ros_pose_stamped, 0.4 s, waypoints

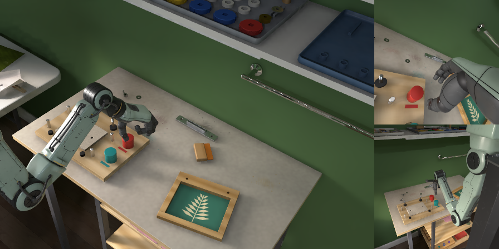R 579 68 106, 1 -1 -100, 98 -19 1, 60, tips 19 17 148, 31 95 150, 9 95 150, -13 48 80. Base. Camera 19 -813 1148, 48 54 -69, 77 -63 5
pose: {position: {x: 0.5787, y: 0.0677, z: 0.1057}, orientation: {x: 0.770, y: 0.638, z: 0.001, w: 0.005}}
gripper: {position: 0.0596}
thumb: {thumb_x: 0.0192, thumb_y: 0.0166, thumb_z: 0.1485}
index: {index_x: 0.0310, index_y: 0.0951, index_z: 0.1502}
middle: {middle_x: 0.0086, middle_y: 0.0955, middle_z: 0.1497}
ring: {ring_x: -0.0133, ring_y: 0.0483, ring_z: 0.0797}
base: {forward: 0.0000, left: 0.0000, turn_left: 0.000}

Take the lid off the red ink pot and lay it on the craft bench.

pose: {position: {x: 0.5656, y: 0.1061, z: 0.0939}, orientation: {x: 0.797, y: 0.604, z: 0.002, w: 0.000}}
gripper: {position: 0.0599}
thumb: {thumb_x: 0.0192, thumb_y: 0.0159, thumb_z: 0.1485}
index: {index_x: 0.0310, index_y: 0.0953, index_z: 0.1502}
ring: {ring_x: -0.0133, ring_y: 0.0482, ring_z: 0.0798}
base: {forward: 0.0002, left: 0.0000, turn_left: 0.000}
